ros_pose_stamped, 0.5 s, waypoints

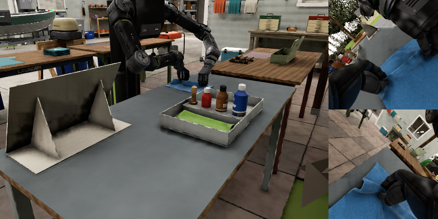R 274 118 825, 0 2 -100, 1 100 2, 2, tips 14 35 103, 18 49 105, 3 49 105, -11 45 103, -23 47 92. L 424 113 837, 0 -2 -100, 3 100 -2, 0, tips 16 -40 102, 19 -52 107, 5 -48 105, -11 -42 102, -23 -44 92. Base. Camera 1089 -1217 1260, -54 76 -37, 81 58 0
right_pose: {position: {x: 0.2735, y: 0.1182, z: 0.8253}, orientation: {x: 0.003, y: 1.000, z: 0.008, w: 0.001}}
right_gripper: {position: 0.0018}
right_thumb: {thumb_x: 0.0141, thumb_y: 0.0348, thumb_z: 0.1026}
right_index: {index_x: 0.0180, index_y: 0.0495, index_z: 0.1048}
right_middle: {middle_x: 0.0034, middle_y: 0.0488, middle_z: 0.1047}
right_ring: {ring_x: -0.0107, ring_y: 0.0450, ring_z: 0.1026}
right_little: {little_x: -0.0227, little_y: 0.0466, little_z: 0.0920}
left_pose: {position: {x: 0.4243, y: 0.1132, z: 0.8366}, orientation: {x: 0.013, y: 1.000, z: -0.010, w: 0.002}}
left_gripper: {position: 0.0000}
left_thumb: {thumb_x: 0.0162, thumb_y: -0.0403, thumb_z: 0.1015}
left_index: {index_x: 0.0191, index_y: -0.0523, index_z: 0.1067}
left_middle: {middle_x: 0.0050, middle_y: -0.0485, middle_z: 0.1054}
left_ring: {ring_x: -0.0108, ring_y: -0.0422, ring_z: 0.1025}
left_little: {little_x: -0.0233, little_y: -0.0436, little_z: 0.0921}
base: {forward: 0.0000, left: 0.0000, turn_left: 0.000}

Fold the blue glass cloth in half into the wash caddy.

right_pose: {position: {x: 0.2767, y: 0.1182, z: 0.8769}, orientation: {x: 0.003, y: 1.000, z: 0.008, w: 0.001}}
right_gripper: {position: 0.0004}
right_thumb: {thumb_x: 0.0149, thumb_y: 0.0467, thumb_z: 0.0975}
right_index: {index_x: 0.0173, index_y: 0.0406, index_z: 0.1017}
right_middle: {middle_x: 0.0036, middle_y: 0.0457, middle_z: 0.1035}
right_ring: {ring_x: -0.0107, ring_y: 0.0455, ring_z: 0.1025}
right_little: {little_x: -0.0226, little_y: 0.0474, little_z: 0.0920}
left_pose: {position: {x: 0.4270, y: 0.1126, z: 0.8793}, orientation: {x: 0.013, y: 1.000, z: -0.011, w: 0.001}}
left_thumb: {thumb_x: 0.0187, thumb_y: -0.0712, thumb_z: 0.0793}
left_index: {index_x: 0.0157, index_y: -0.0243, index_z: 0.0933}
left_middle: {middle_x: 0.0045, middle_y: -0.0362, middle_z: 0.0991}
left_ring: {ring_x: -0.0107, ring_y: -0.0427, ring_z: 0.1016}
left_little: {little_x: -0.0233, little_y: -0.0435, little_z: 0.0921}
base: {forward: -0.0001, left: 0.0002, turn_left: 0.000}
